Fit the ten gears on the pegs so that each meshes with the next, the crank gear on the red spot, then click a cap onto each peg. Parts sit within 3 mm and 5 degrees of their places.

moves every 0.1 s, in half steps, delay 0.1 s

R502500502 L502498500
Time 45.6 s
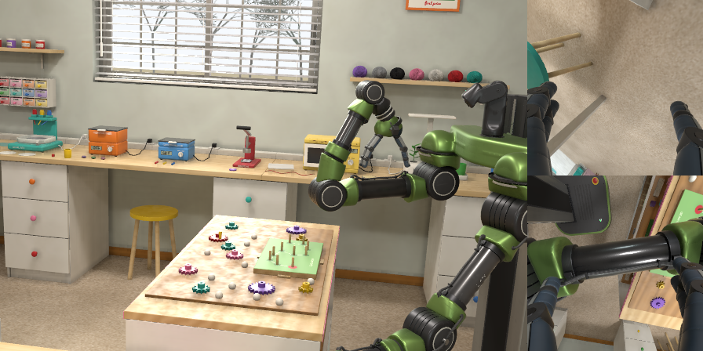C511 R602579727500600500402500482126t500425646i512574647m488574647e556604717 L527730548459588476589545512126t500575645i512426647m488426647e611664599

R502496502 L502496500
R502490502e500494500 L502488500e496488500
R502480502e500484500 L502478502e498478500
R502468502e500472500 L500466502e496464500
R504456502e500460500 L502454502e496454500
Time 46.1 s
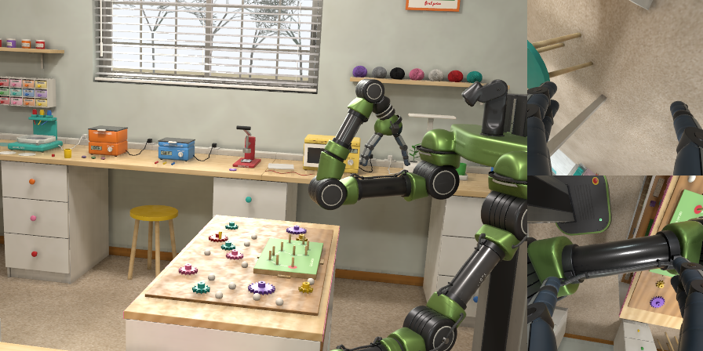C511 R602578727500600500402500482126t500425646i512574647m488574647e556603717 L527728548459588476589545512126t500575645i512426647m488426647e611663599

R502444502e500448500 L500442500e498446500
R502434500e500438500 L502430500e498442500
R502432500e500436500 L502430500e498440500
R502436500e500440500 L502434502e498438500
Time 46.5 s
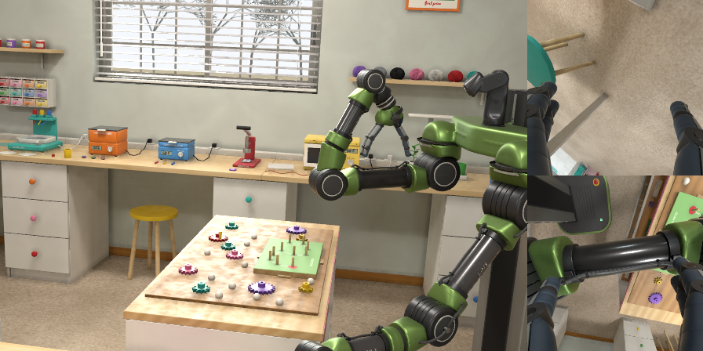C511 R602569727500600500402500482126t500425646i512574647m488574647e556595717 L527719548459588476589545512126t500575645i512426647m488426647e611656599

R502436502e500440500 L502436502e498438500
R502438502e500442502 L502438502e496438500
R502440502e500444502 L502440500e496438500
R504442502e500446500 L502440500e496438500
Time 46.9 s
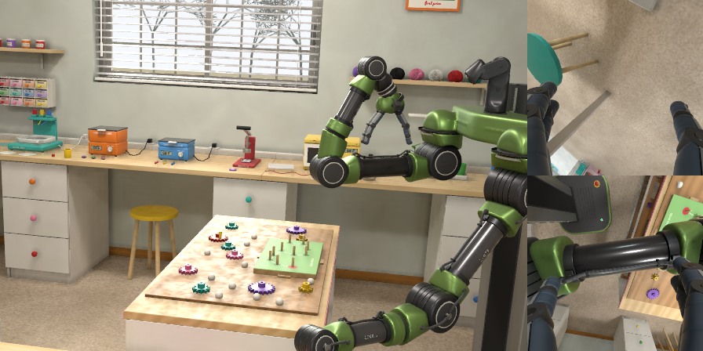C511 R601560727500600500402500482126t500425646i512574647m488574647e556585717 L527710548459588476589545512126t500575645i512426647m488426647e611647600

R504444502e500448500 L502440500e496438498
R502440502e500444500 L502438500e496438500
R502442502e500446500 L502438502e496438500
R502442502e500446500 L502440502e496438500
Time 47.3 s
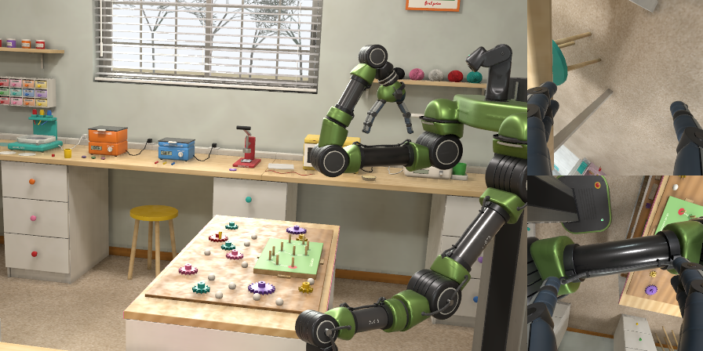C511 R602551727500600500402500482126t500425646i512574647m488574647e556576717 L527701548459588476589545512126t500575645i512426647m488426647e611638600

R502440502e500446500 L502440502e496438500
R502442502e500446500 L502440502e496438500
R502440502e500444500 L502438500e496438500
R502442500e500446500 L502440500e496438498
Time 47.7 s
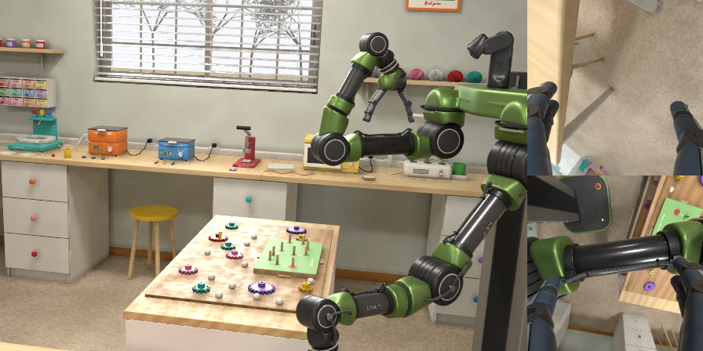C511 R602542727500600500402500482126t500425646i512574647m488574647e556568717 L527692548459588476589545512126t500575645i512426647m488426647e611629600

R504442500e500446500 L502440500e496438498
R504440500e500444500 L502440502e496438500
R504440502e500446500 L502440502e496438500
R502442502e500446502 L502440502e496438500
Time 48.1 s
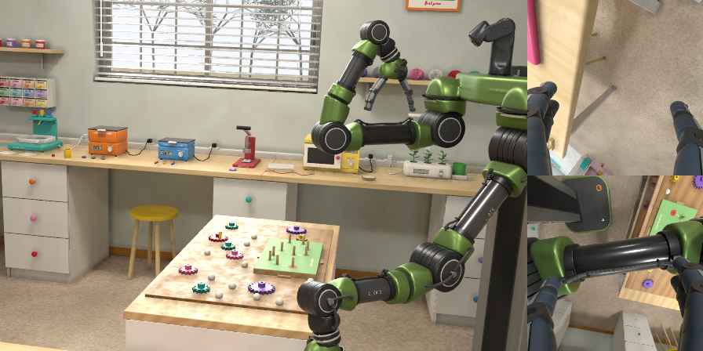C511 R602534727500600500402500482126t500425646i512574647m488574647e556559717 L527684548459588476589545512126t500575645i512426647m488426647e611620600

R502442502e500446502 L502440502e496438498
R502444502e500448502 L502440500e496438498
R502442502e500446500 L502440500e496438498
R502442502e500446500 L502440500e496438498
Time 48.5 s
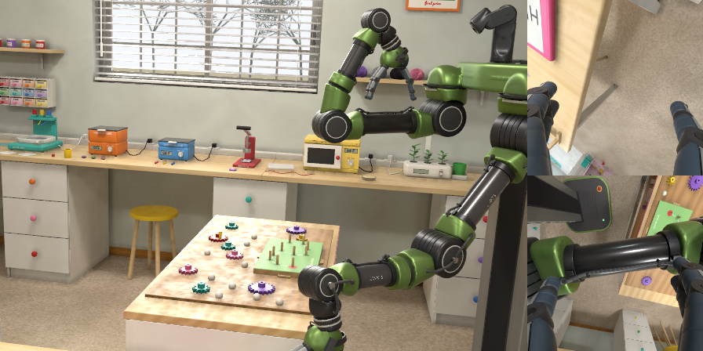C511 R602524727500600500402500482126t500425646i512574647m488574647e556550717 L527675548459588476589545512126t500575645i512426647m488426647e611612600

R502444502e500448500 L502442502e496438498
R504448502e502454500 L502446502e496436498
R504458502e502464500 L502456502e494440497
R504470502 L502468502e494454497
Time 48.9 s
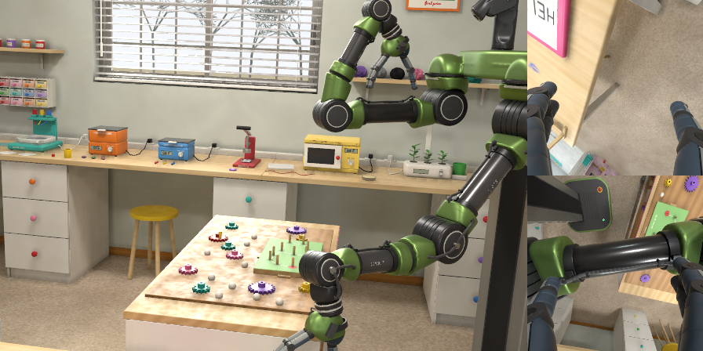C511 R602516727500600500402500482126t500425646i512574647m488574647e556541717 L527666548459588476589545512126t500575645i512426647m488426647e611603600

hold
hold
hold
R502496502
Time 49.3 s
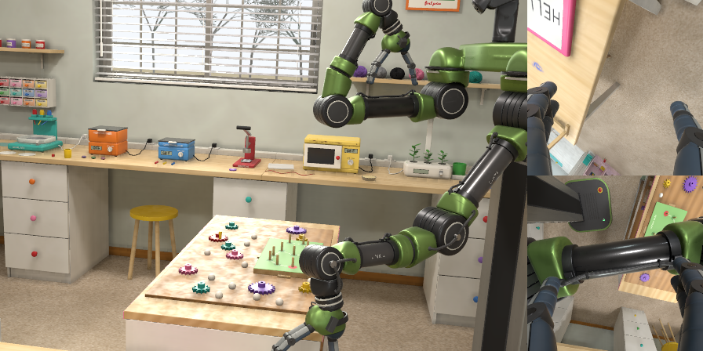C511 R602514727500600500402500482126t500425646i512574647m488574647e556538717 L527664548459588476589545512126t500575645i512426647m488426647e611598600

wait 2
L502496500
R502498502500500498500
R494498499503500490500 L500494500
R486498499504500480500 L498492502500500502500
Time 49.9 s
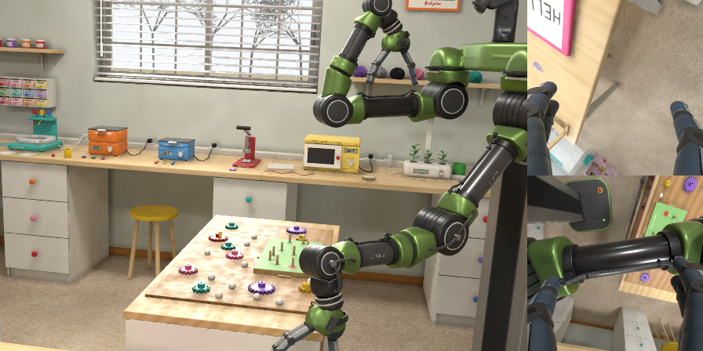C511 R602513727501600500402501482126t500425646i512574647m488574647e556538717 L527663548459588476589545512126t500575645i512426647m488426647e611598600

R476498496507500470500 L494486501500500504500
R470496495507500464500 L490482501499500506500
R472490500514504455500 L486474501499500510500
R476484504519506445500 L484470501499500512500
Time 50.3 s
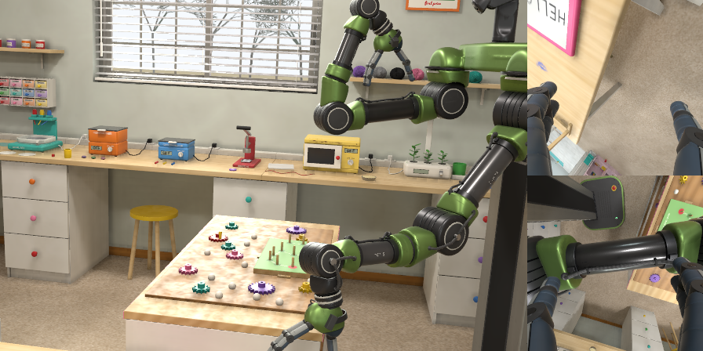C511 R598513726516599504403516483126t500425646i512574647m488574647e557543718 L526662548457587476588547512126t500575645i512426647m488426647e611598600

R479474508528508434500 L480462498499498514500
R479466510533508427500 L478456496499494516500
R473458512539508421500 L476450494496490518500
R465452513543506418500 L477444492496486520500
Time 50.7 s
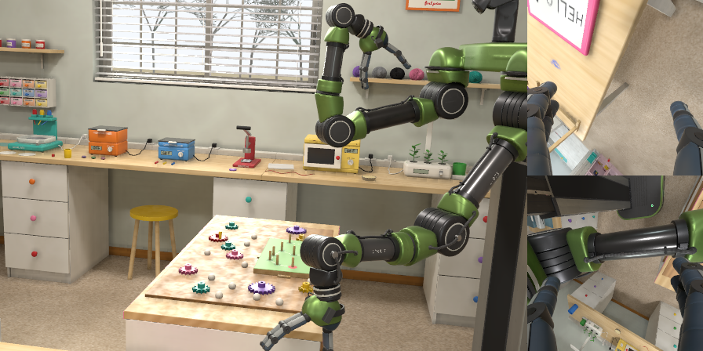C511 R595509727548586515414549491126t500425646i512574647m488574647e559553718 L523656547451584475584553513126t500575645i512426647m488426647e612598600

R453446512546504414500 L477438490496480522500
R441442513548500410500 L475434490498476524500
R425440511550496408500 L477428490498472526500
R411440510552490406500 L477426490500468528500
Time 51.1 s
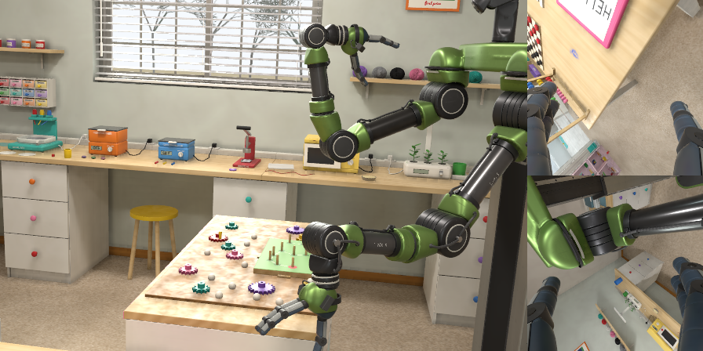C511 R589500729580551531444583509126t500425646i512574647m488574647e563565720 L519648545445577468576562520126t500575645i512426647m488426647e612599600

R393444507552486406500 L479422492499466530500
R381450506550482406500 L480420496501462530500
R375458505548476408500 L482418498503460532500
R375466507546472412500 L486418503505458533500
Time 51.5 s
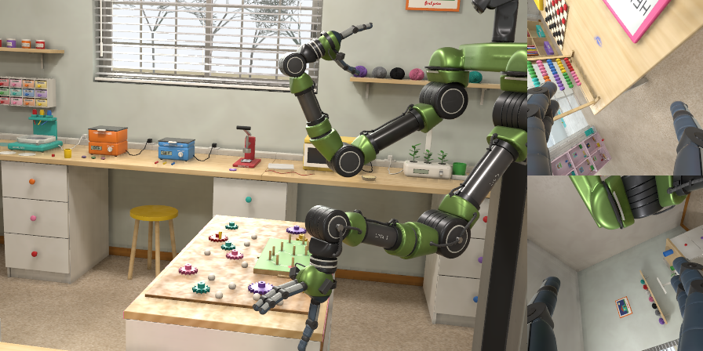C511 R573490730590497544487594532126t500425646i512574647m488574647e569577722 L515636544441569457561572533126t500575645i512426647m488426647e613600601

R371476509542466413500 L489418507507456533500
R363484508538464415500 L493420511511454533500
R351498505532460412500 L497422516513452533500
R341512504528458412500 L500426520517452534500
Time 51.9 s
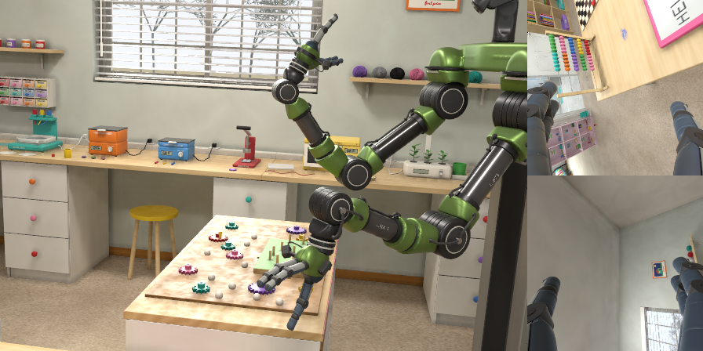C511 R552485731569450551521582552126t500425646i512574647m488574647e576588724 L513624544441560446538579547126t500575645i512426647m488426647e613601603

R331532503522456412500 L504430526519452532500
R325548503518454411500 L507436531523452530500
R321568500512454409500 L509442537525452530500
R323584500506454408500 L511448539530452529500
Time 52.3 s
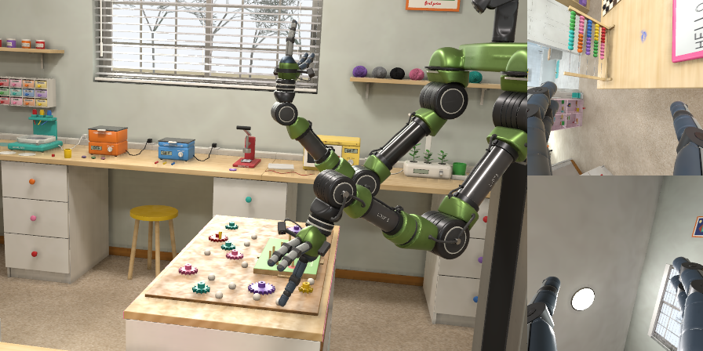C511 R525488732526420554541560569126t500425646i512574647m488574647e584596726 L513613548447557438511578562126t500575645i512426647m488426647e614601605

R327594501498454409500 L514456545532452527500
R335600502492456413500 L516462548534452525500
R345600502485458416500 L517470554536452521500
R359600504483462420500 L517476558538454519500
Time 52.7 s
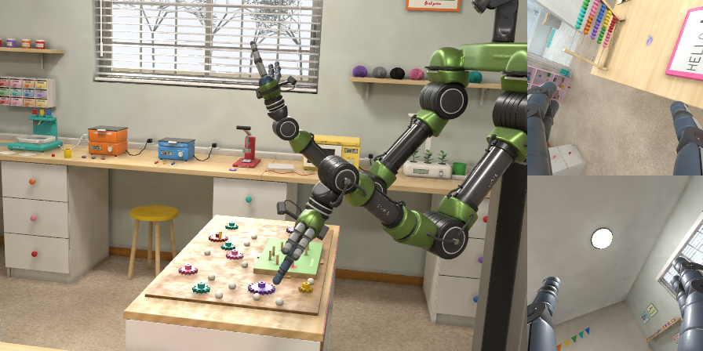C511 R497502732475420555546540579126t500425646i512574647m488574647e590602728 L515607554455561435483566573126t500575645i512426647m488426647e614602607

R381594502480466428500 L515484556537458515500
R403590504480474436500 L513490553535464511500
R419588503479478440500 L514494551533468509500
R427600504475480438500 L513498555536468507500
